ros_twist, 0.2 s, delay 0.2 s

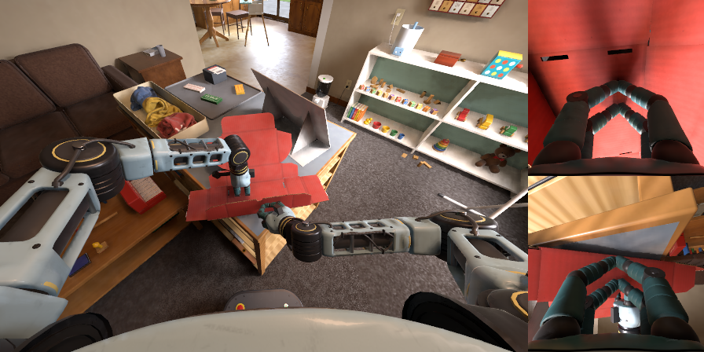R 391 -32 869, 67 34 -66, -45 89 0, 0, tips 19 -5 130, 19 4 131, -19 7 131, -19 -2 129. L 495 56 841, 2 -1 -100, 100 2 2, 0, tips 19 7 130, 19 -2 129, -19 -1 128, -19 9 131. Base. Head -3 53. Camera 123 -6 1415, 61 -3 -79, -5 -100 0

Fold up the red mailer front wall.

right_twist: {linear: {x: 0.009, y: -0.001, z: -0.004}, angular: {x: -0.14, y: 0.29, z: -0.01}}
right_gripper: {position: 0.000}
right_thumb: {thumb_x: 0.000, thumb_y: 0.000, thumb_z: 0.000}
right_index: {index_x: 0.000, index_y: 0.000, index_z: 0.000}
right_middle: {middle_x: 0.000, middle_y: 0.000, middle_z: 0.000}
right_ring: {ring_x: 0.000, ring_y: 0.000, ring_z: 0.000}
left_twist: {linear: {x: -0.002, y: 0.001, z: 0.001}, angular: {x: 0.00, y: 0.00, z: 0.00}}
left_gripper: {position: 0.000}
left_thumb: {thumb_x: 0.000, thumb_y: 0.000, thumb_z: 0.000}
left_index: {index_x: 0.000, index_y: 0.006, index_z: -0.002}
left_middle: {middle_x: 0.000, middle_y: 0.000, middle_z: 0.000}
left_ring: {ring_x: 0.000, ring_y: 0.000, ring_z: 0.000}
cmd_vel: {linear: {x: 0.000, y: 0.000}, angular: {z: 0.00}}
head: {pan: 0.00, tilt: 0.00}
